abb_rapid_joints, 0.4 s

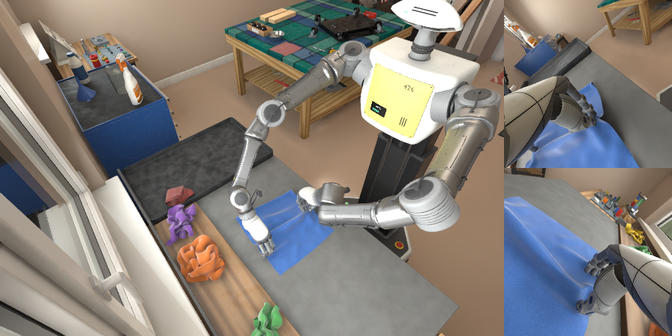R joints 73 24 -120 42 -6 43 77, 700 -49 16, 0 1 -100, 2 100 1, 59, tips 12 13 134, 25 88 135, 6 89 135, -11 88 131. L joints 81 33 -116 95 -65 10 139, 463 -43 63, 0 -2 -100, 1 100 -2, 0, tips 17 -41 135, 24 -54 136, 6 -53 136, -11 -52 131. Torso joints 790. Base. Camera 1027 448 1061, -37 -59 -72, -81 59 -7
T_ROB_R: MoveAbsJ [72.7,24.1,-119.5,42.4,-5.9,42.8,76.5], vmax, fine, tool0;
T_ROB_R: g_MoveTo 59.5;
T_ROB_R: Set_thumb [12.4,12.9,133.8];
T_ROB_R: Set_index [24.7,87.7,135.4];
T_ROB_R: Set_middle [6.4,89.4,134.9];
T_ROB_R: Set_ring [-11.2,87.6,131.3];
T_ROB_L: MoveAbsJ [81.3,33.3,-115.5,94.6,-64.9,9.9,138.8], vmax, fine, tool0;
T_ROB_L: g_MoveTo 0.0;
T_ROB_L: Set_thumb [16.9,-40.9,135.1];
T_ROB_L: Set_index [24.2,-54.2,135.7];
T_ROB_L: Set_middle [6.3,-52.7,136.1];
T_ROB_L: Set_ring [-11.5,-51.5,131.3];
Set_torso [790.4];
Set_base [0.0,0.0,0.0];

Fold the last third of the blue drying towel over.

T_ROB_R: MoveAbsJ [72.6,23.5,-120.0,41.4,-5.9,43.3,76.7], vmax, fine, tool0;
T_ROB_R: g_MoveTo 29.2;
T_ROB_R: Set_thumb [14.4,28.0,133.9];
T_ROB_R: Set_index [24.8,70.6,135.5];
T_ROB_R: Set_middle [6.4,71.4,134.9];
T_ROB_R: Set_ring [-11.2,73.0,131.3];
T_ROB_L: MoveAbsJ [81.2,33.3,-115.4,94.6,-64.8,10.0,138.7], vmax, fine, tool0;
T_ROB_L: Set_thumb [19.6,-65.4,125.1];
T_ROB_L: Set_index [21.5,-41.1,130.1];
T_ROB_L: Set_middle [5.4,-44.9,131.3];
T_ROB_L: Set_ring [-11.5,-51.7,131.2];
